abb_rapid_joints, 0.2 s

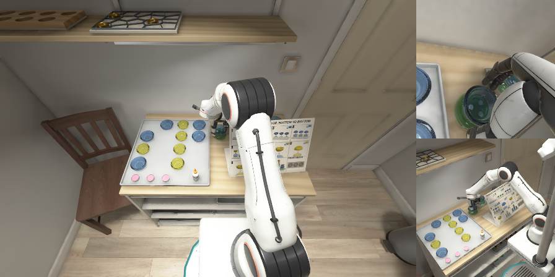R joints -15 42 95 -70 41 93, 732 78 58, 0 0 -100, 76 -65 0, 97, tips 22 7 176, 34 126 178, 9 126 178, -14 57 94, -31 56 84. Torso joints 586. Base. Head 0 50. Camera 19 157 828, 64 0 -77, 0 -100 0
MoveAbsJ [-14.9,42.0,95.1,-70.2,40.7,92.9], vmax, fine, tool0;
g_MoveTo 97.1;
Set_thumb [21.5,7.3,176.5];
Set_index [33.9,125.6,177.6];
Set_middle [8.6,125.7,177.5];
Set_ring [-14.1,57.0,93.7];
Set_little [-30.7,55.8,84.1];
Set_torso [586.4];
Set_base [0.0,0.0,0.0];
Set_head [-0.1,50.5];

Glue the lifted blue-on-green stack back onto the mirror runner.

g_MoveTo 85.2;
Set_thumb [21.5,14.3,176.5];
Set_index [33.9,118.6,177.6];
Set_middle [8.7,120.7,177.5];
Set_ring [-14.2,57.9,93.2];
Set_little [-30.5,55.8,84.2];
Set_base [0.1,0.0,0.0];
